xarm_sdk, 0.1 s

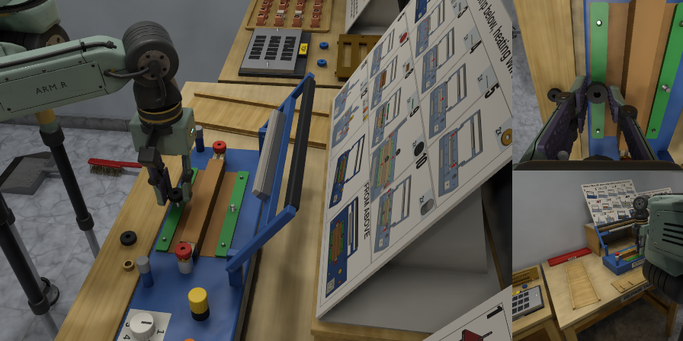R 552 -225 100, 0 0 -100, 100 -1 0, 26. Base. Camera 793 -821 660, -13 76 -64, 99 14 -4
arm.set_servo_cartesian([551.6, -225.2, 100.4, -180.0, -0.1, 89.5])
arm.set_gripper_position(185)
base.move(0.0, 0.0, 0.0)

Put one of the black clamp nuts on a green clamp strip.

arm.set_servo_cartesian([552.2, -225.0, 98.3, -180.0, -0.1, 89.5])
arm.set_gripper_position(164)
base.move(0.0, -0.1, 0.0)
